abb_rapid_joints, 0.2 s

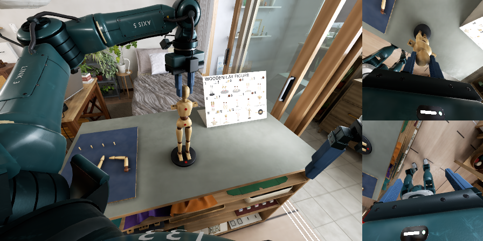R joints 94 37 -60 121 -69 116 -90, 327 -133 363, 0 0 -100, 0 -100 0, 110. L joints 119 48 -103 91 -71 98 107, 480 259 353, 1 0 -100, 90 -43 1, 33. Torso joints 490. Base. Head 31 38. Camera 103 45 570, 67 41 -62, 52 -86 0
T_ROB_R: MoveAbsJ [94.1,36.7,-59.7,120.8,-68.8,115.7,-90.0], vmax, fine, tool0;
T_ROB_R: g_MoveTo 110.0;
T_ROB_L: MoveAbsJ [118.7,47.7,-102.5,90.7,-70.9,98.4,106.8], vmax, fine, tool0;
T_ROB_L: g_MoveTo 33.0;
Set_torso [490.3];
Set_base [0.0,0.0,0.0];
Set_head [31.2,38.4];

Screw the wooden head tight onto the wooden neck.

T_ROB_R: MoveAbsJ [94.2,36.7,-59.6,120.8,-68.7,115.7,-90.0], vmax, fine, tool0;
T_ROB_L: MoveAbsJ [117.1,48.1,-100.2,91.0,-72.1,99.3,79.8], vmax, fine, tool0;
T_ROB_L: g_MoveTo 0.1;
Set_base [0.1,0.0,0.0];
